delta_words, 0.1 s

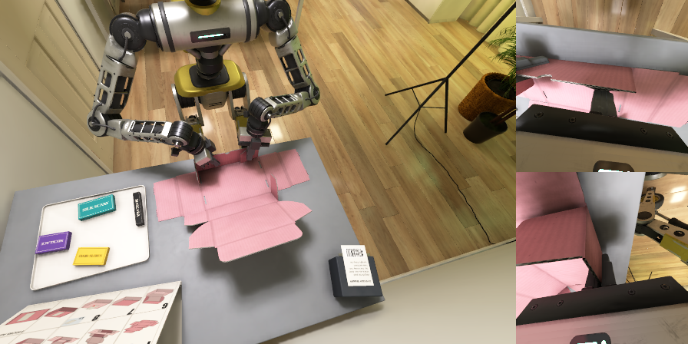R -111 766 459, 42 90 7, -31 7 95, 3. L 15 744 476, -14 96 -22, 98 17 10, 0. Base. Camera 801, 6 87 48, 100 -6 0

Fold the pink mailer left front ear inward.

R right 0 tipaway 0 close 3 L left 1 up 1 near 12 tipaway 2 ccw 4 tipleft 1 open 1 B500500500
